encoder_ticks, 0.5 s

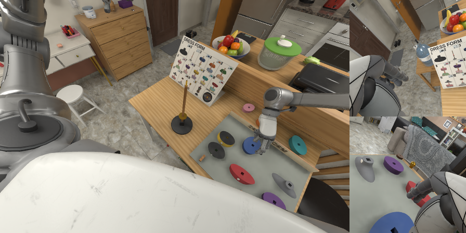R joints 79 58 -116 85 -56 84 29, 443 -324 82, -14 -7 -99, -99 3 14, 104, tips 9 -9 133, 25 111 135, 7 112 135, -10 43 72. L joints 59 69 -8 121 77 -112 50, 569 361 524, 0 0 -100, -100 0 0, 104, tips 9 10 133, 25 -112 135, 7 -113 135, -11 -113 131. Torso joints 818. Base. Camera 121 21 661, 49 16 -86, 31 -95 0
2948,2711,725,3016,1407,3009,2381,104,9,-9,133,25,111,135,7,112,135,-10,43,72,2717,2834,1959,3424,2922,770,2613,104,9,10,133,25,-112,135,7,-113,135,-11,-113,131,818,0,0,2048

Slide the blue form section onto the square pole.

2912,2744,741,2982,1523,2990,2510,104,9,-9,134,25,111,135,7,111,135,-10,43,72,2717,2834,1959,3424,2922,770,2614,104,9,10,133,25,-112,135,7,-113,135,-11,-113,131,818,0,0,2048
